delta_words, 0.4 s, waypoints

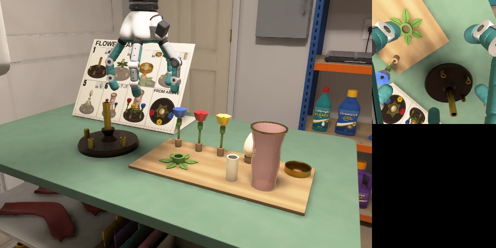R -87 133 658, 0 100 0, -89 0 45, 120, tips 0 -71 147, 63 -21 147, 39 53 147, -39 53 147, -63 -21 147. Base. Camera 338, 0 33 95, 100 -1 0

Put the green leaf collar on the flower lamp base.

R right 21 down 23 away 2 cw 2 close 29t500513500i483505500m489486500r511486500l517506500 B500500500
